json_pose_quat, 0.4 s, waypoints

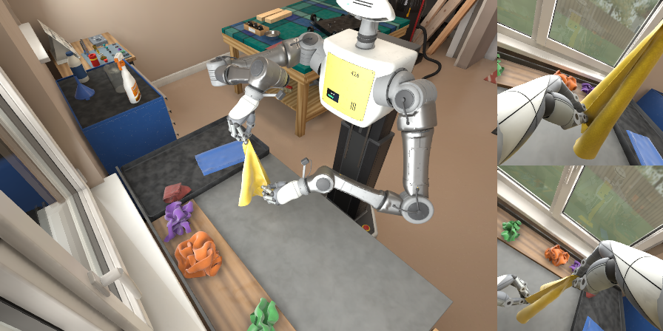R 575 -42 412, 0 0 -100, 100 1 0, 0, tips 17 44 135, 27 55 136, 7 53 137, -11 51 131. L 548 27 181, 16 -85 -50, -98 -18 0, 0, tips 17 -43 135, 25 -52 135, 6 -51 135, -11 -52 132. Base. Camera 974 611 1061, -37 -59 -72, -81 58 -7
{"right": {"position": [0.575, -0.042, 0.412], "rotation": [0.001, -0.704, -0.710, -0.001], "gripper": 0.000, "thumb": [0.017, 0.044, 0.135], "index": [0.027, 0.055, 0.136], "middle": [0.007, 0.053, 0.137], "ring": [-0.011, 0.051, 0.131]}, "left": {"position": [0.548, 0.027, 0.181], "rotation": [0.318, 0.667, -0.554, 0.383], "gripper": 0.000, "thumb": [0.017, -0.043, 0.135], "index": [0.025, -0.052, 0.135], "middle": [0.006, -0.051, 0.135], "ring": [-0.011, -0.052, 0.132]}, "base": [0.000, 0.000, 0.000]}

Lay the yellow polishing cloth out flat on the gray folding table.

{"right": {"position": [0.583, -0.074, 0.394], "thumb": [0.020, 0.067, 0.125], "index": [0.022, 0.041, 0.131], "middle": [0.006, 0.045, 0.132]}, "left": {"position": [0.568, 0.104, 0.251], "rotation": [0.197, 0.705, -0.646, 0.218], "thumb": [0.020, -0.065, 0.126], "index": [0.022, -0.041, 0.131], "middle": [0.006, -0.045, 0.132]}}
